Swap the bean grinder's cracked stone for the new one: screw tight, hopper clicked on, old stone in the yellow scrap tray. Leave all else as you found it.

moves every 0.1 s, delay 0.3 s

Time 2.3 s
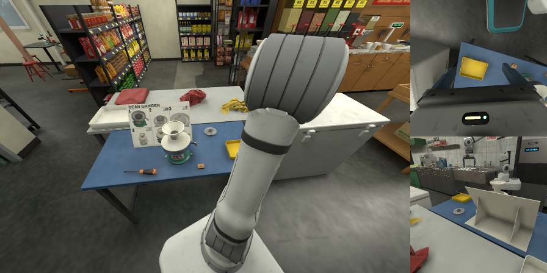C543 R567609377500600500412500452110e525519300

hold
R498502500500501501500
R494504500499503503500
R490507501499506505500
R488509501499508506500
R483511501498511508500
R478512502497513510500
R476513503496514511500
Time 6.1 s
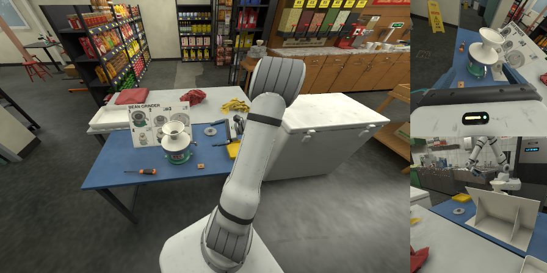C543 R507627392408538513499463593110e536532329

R494500510488510511500
R495500509489509510500
R496500508491508509500
R497499506493506507500
R499500505494504505500
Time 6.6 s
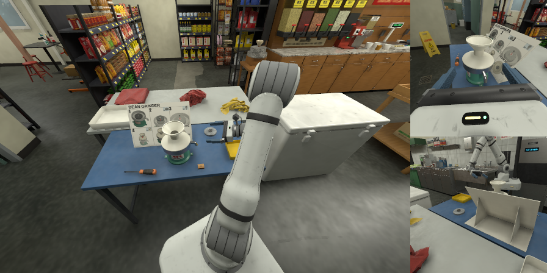C543 R503627397406524523520486597110e537535334

R499500503496503503500
hold
hold
hold
R500500500
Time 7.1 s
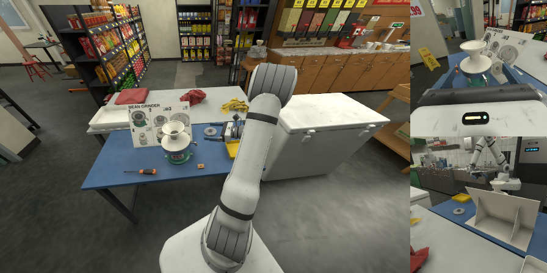C543 R502627399406517529529499596110e538537337

R496501500
R492503501
R487505502500501499500
R483506502500502499500
R477507501500503499500
R473509502499503498500
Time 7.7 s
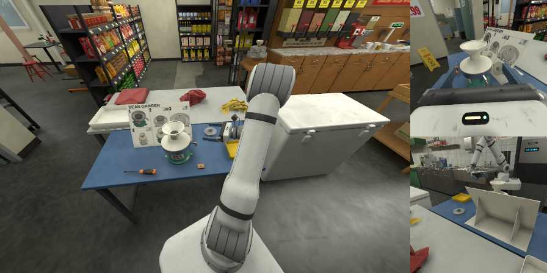C543 R499627399406517529529499596110e537537337

R472511503499503498500
R472511502499503498500
R472511502500503499500
R471510502500503499500
R471510502499503498500
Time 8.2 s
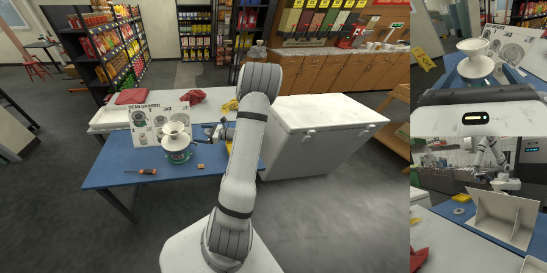C543 R487632401408520534534499594110e531537339

R471510502499503498500
R475508502
R480507502500502499500
R486504502500502499500
R489503501
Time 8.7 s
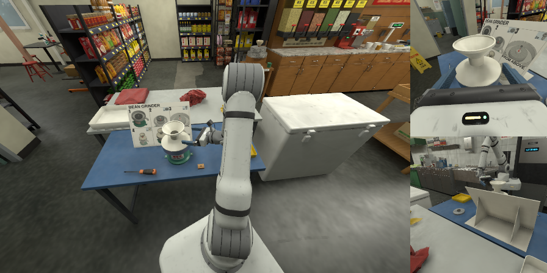C543 R472637402410523538539499592110e522538342

R494502501
hold
hold
hold
hold
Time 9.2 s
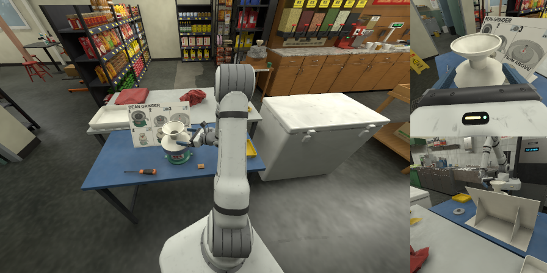C543 R466640403411524540540499591110e517539344

R497500501500500500473
R494501502
R490502503
R488503504
R484503506
R481504507
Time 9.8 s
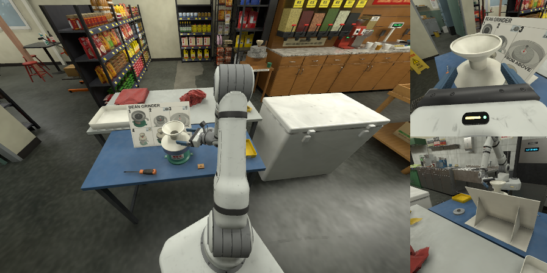C543 R465640403411524540540499591098e516539344

R480504508
R481504508
R484504507
R486504505
R489503504
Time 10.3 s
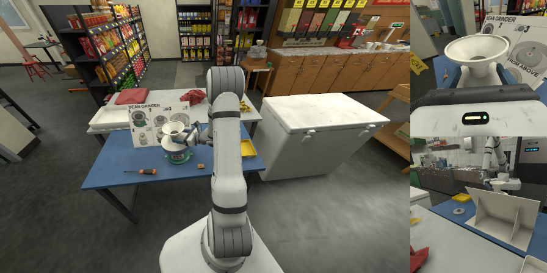C543 R457642407411524539540499592083e511541347

R493502503
R497501502
hold
R500500500
hold
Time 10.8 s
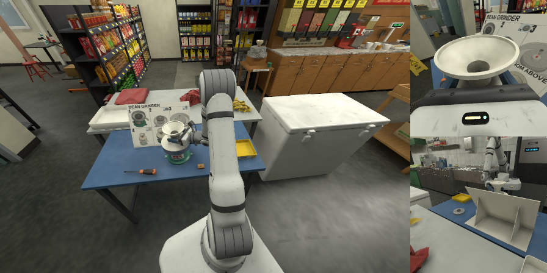C543 R450643409411524539540499591083e507544349

R500500500500500500460
R500500500500500500460
R500500500500500500460
R500500500500500500460
R500499500500500500460
R500499500500500500460
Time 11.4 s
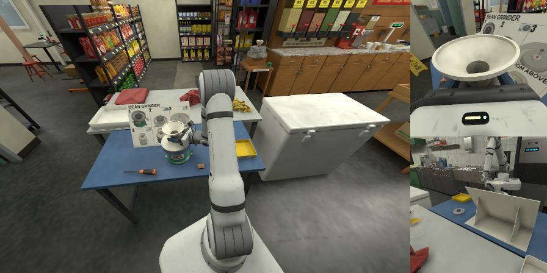C543 R450644410411524540540499591071e506544349

R500499500500500500490
R500499500500500500490
R500499500500500500490
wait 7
R500498500
hold
hold
hold
R501499500
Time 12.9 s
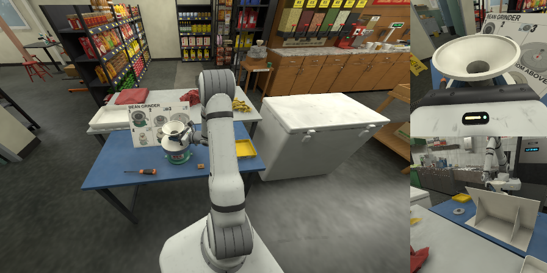C543 R450644410411524539540499591053e506544349

R501497499
R501496499
R501496500
R501496500
R500496500
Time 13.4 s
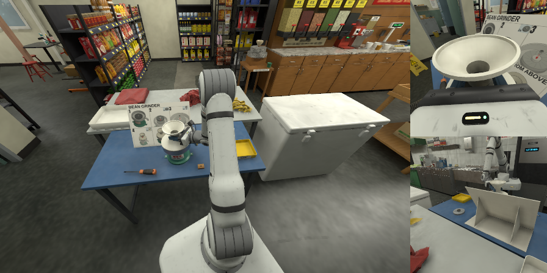C543 R450643410411524539540499591053e506543348

hold
hold
hold
hold
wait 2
R501500499
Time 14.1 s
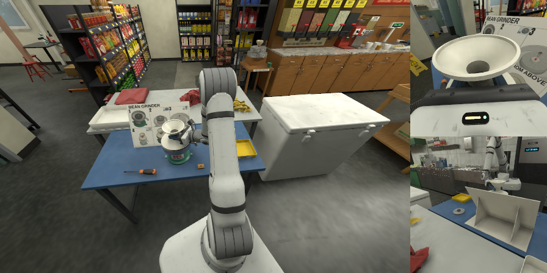C543 R450641410411524539540499591053e507542347

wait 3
R500495500
R500489500
R500482500
R501477500500501500500
R505473501500502500500
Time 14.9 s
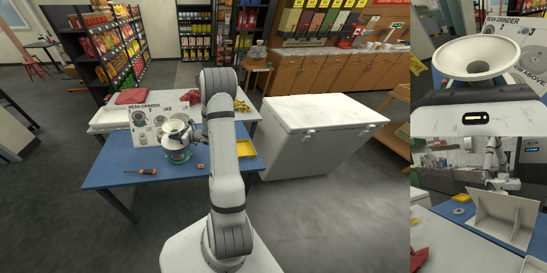C543 R450640409411524539540499591053e507542347

R510471503500504500500
R519476507500507500500
R527484511500511500500
R532494513500513501500
R534499512500514500500
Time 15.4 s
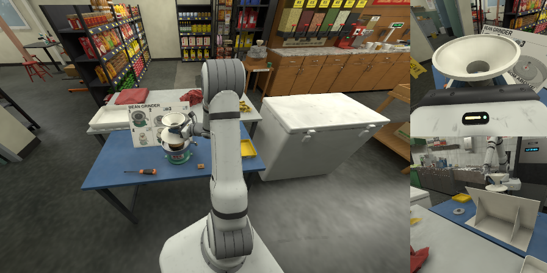C543 R453628410413524543544499590053e508535338

R534501513500514500500
R535501512501514500500
R536502512500514500500
R536502512500514500500
R536502512500514500500
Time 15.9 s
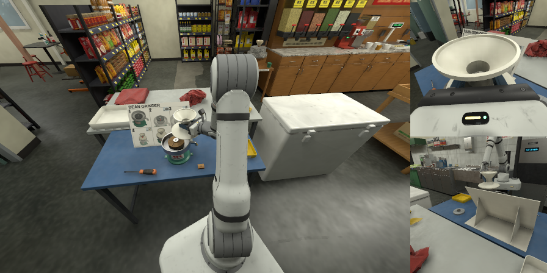C543 R470626417425524562563499577053e513531333

R536502512500514500500
R535502513500514500500
R535502512500514500500
R535505512500514500500
R536508512500514500500
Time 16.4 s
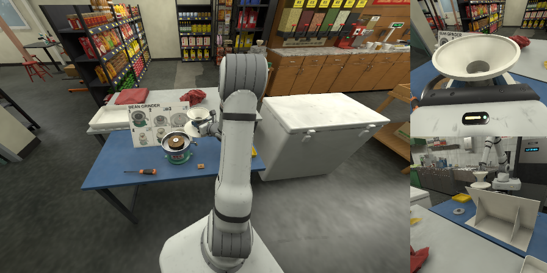C543 R488627423443524578580499559053e518531332

R532515510500512500500
R526521508500510500500
R517528505500507500500
R510532502500505500500
R504534500
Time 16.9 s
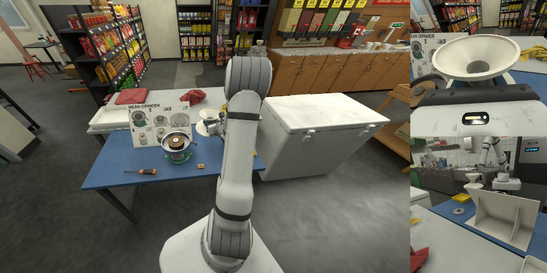C543 R506632428462524589592499540053e522533335

R501535499
R500535499
R500534499
R500533500
R499532500
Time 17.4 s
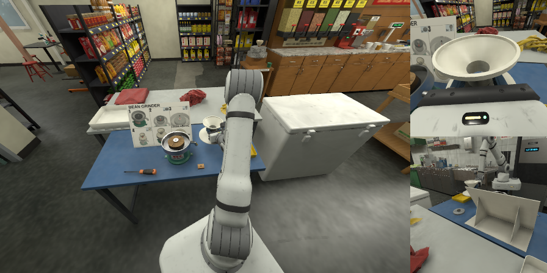C543 R509649429467524591594499534053e525544348

R499528500
R500523500
R500518500
R501513500
R500507500
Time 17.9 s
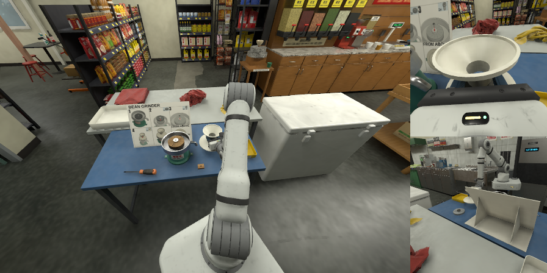C543 R509665429467524591594499534053e526558360

hold
hold
hold
R500501499
R500503499
R500505500
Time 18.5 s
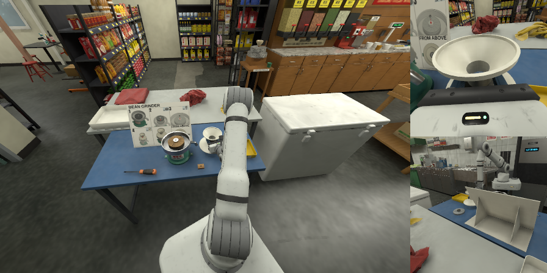C543 R509670429467524591594499534053e527563364

R500506500
R500508499
R500509499
R500508500
R500507501
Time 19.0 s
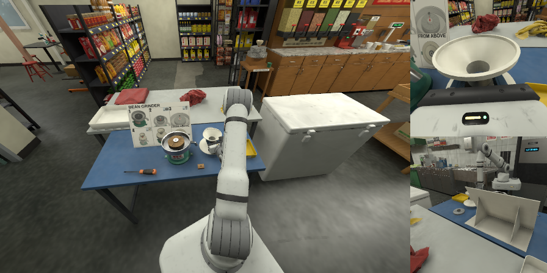C543 R509673429467524591594499534053e527565365

R499506500
R499504500
hold
hold
hold
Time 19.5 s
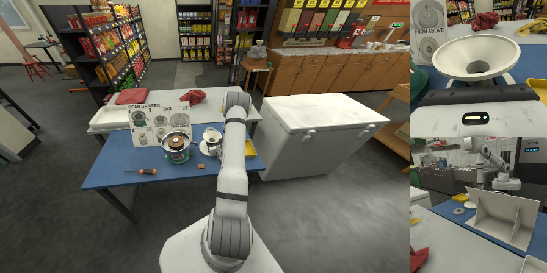C543 R509677429467524591594499534053e527569367

R500501499
R500502499
hold
R501500500
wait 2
R500501500
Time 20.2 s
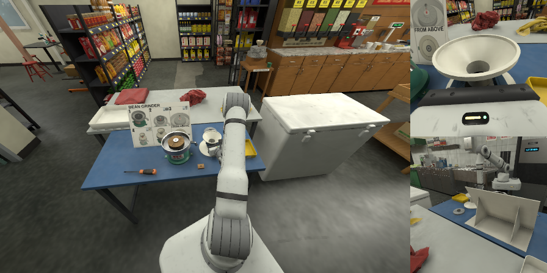C543 R509677429467524591594499534053e527570368

R500502500
hold
R500501500500500500500
hold
hold
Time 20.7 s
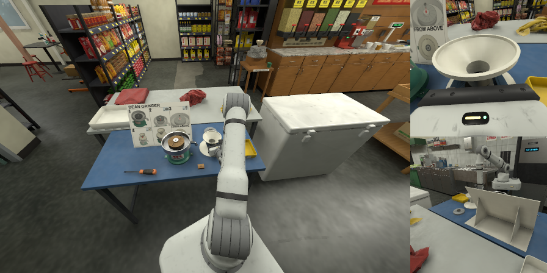C543 R509678429467524591594499534053e527570368

R500501500500500500540
hold
hold
hold
hold
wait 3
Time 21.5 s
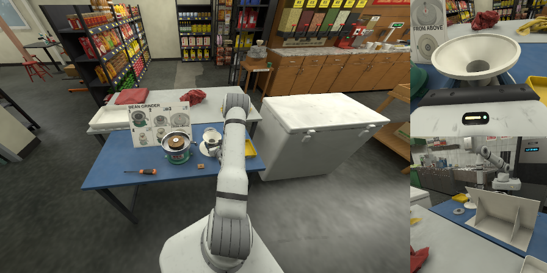C543 R509678429467524591594499534078e527571369

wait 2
R502498494
R504497489
R507495483
R509494478
R511492471
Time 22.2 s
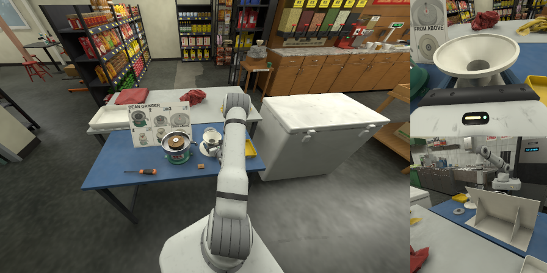C543 R510678427467524591594499534093e528570368

R512489467499499500500
R509481469498498499500
R505474475497496498500
R498467485495494497500
R494463494494494497500
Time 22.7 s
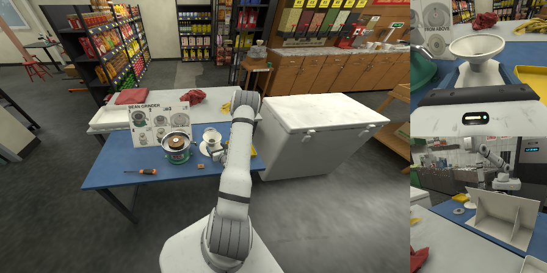C543 R514674414467525591594499535093e534566365

R492461498493493497500
R491462498493493497500
R489463499493492496500
R484465499493491495500
R477470499493488494500
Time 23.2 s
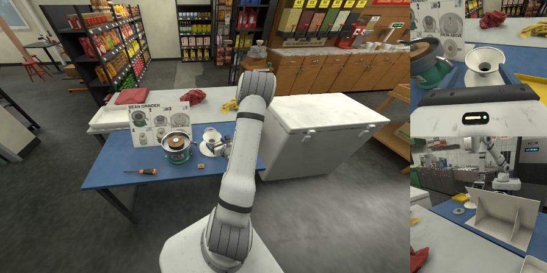C543 R513656409459535584590498544093e534545348

R472475499492487494500
R467484500492486493500
R463491500493485492500
R461499500494485492500
R461504499494486493500
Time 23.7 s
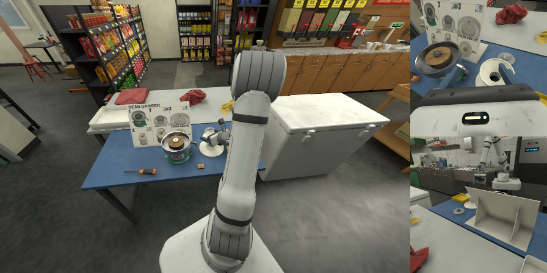C543 R502640408449550570580497561093e524529327

R460506499494486493500
R460505500495485493500
R460505500495485493500
R460505499495486494500
R460505499495486494500
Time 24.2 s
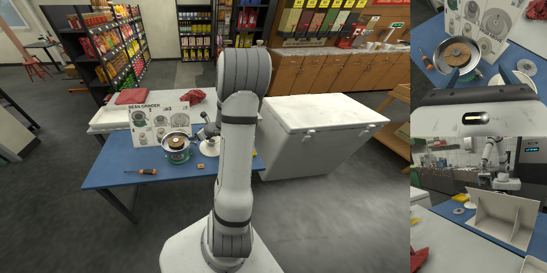C543 R482641408441564549561495579093e516527325

R462505499495486493500
R467504499495488494500
R473504498496490495500
R480502499497492496500
R486502500498494497500
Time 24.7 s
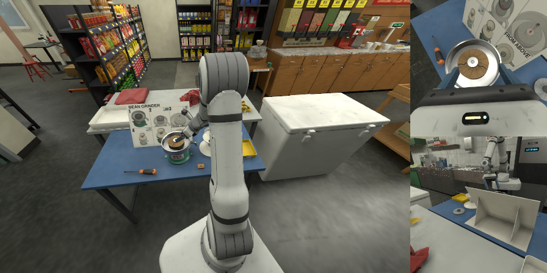C543 R462644408440575528538497592093e507530330

R492501500
hold
hold
hold
R496499496500499501481
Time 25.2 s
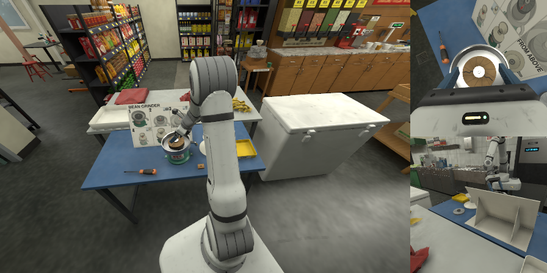C543 R454645408442579518528499596093e502532333

R491499491500499502500
R485498485501498503500
R481498482501498503500
R476497478501497504500
R473497475501496505500
R471497472501496506500
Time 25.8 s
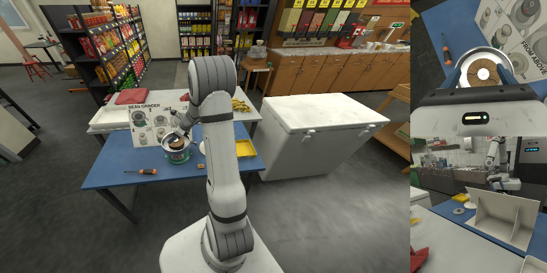C543 R450645405439578518527499596080e501532332

R471497471501496506500
R470497471501496506500
R469497471501496506500
R469497471501496506500
R469499471501496506500
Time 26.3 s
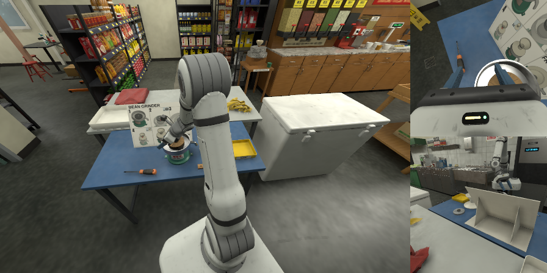C543 R436643392432572515521499598074e497529327

R470504471501496506500
R471510473501495506500
R474518476500495507500
R478526480500496507500
R484532486501496506500
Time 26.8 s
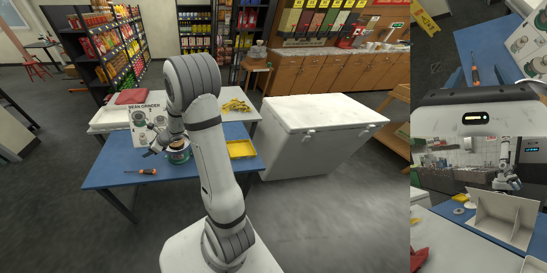C543 R420643377424564512515499599074e491529323

R489535491501497505500
R495537496500497505500
R499538500500498505500
R501534502500499504500
R501527501500499503500
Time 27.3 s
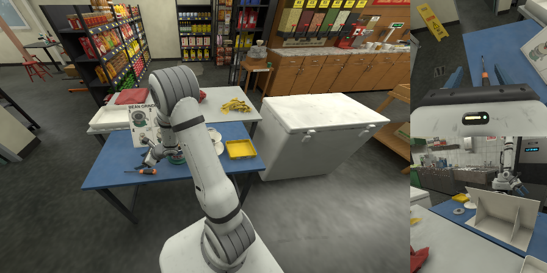C543 R410656368417556507507499600074e479538333

R501520501
R501515501500499501500
R501509501
hold
hold
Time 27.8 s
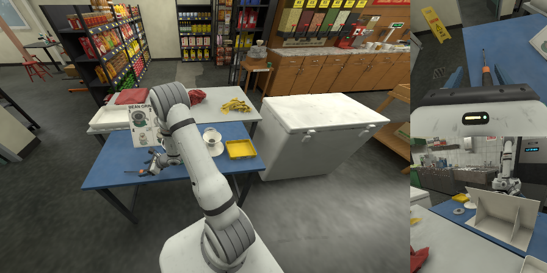C543 R409672369414550505505499600074e473552345

hold
R501501500500500500487
R502503501
R504506502
R505507503
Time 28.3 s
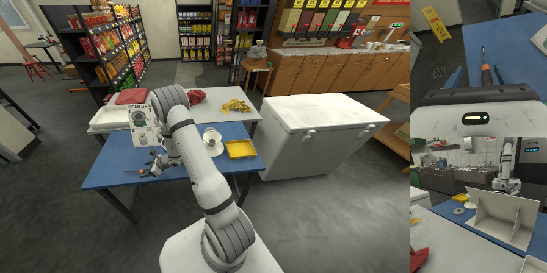C543 R410675369414550504504499600074e473554347

R506509504
R507511504500501500500
R508512505
R509512505
R509512504
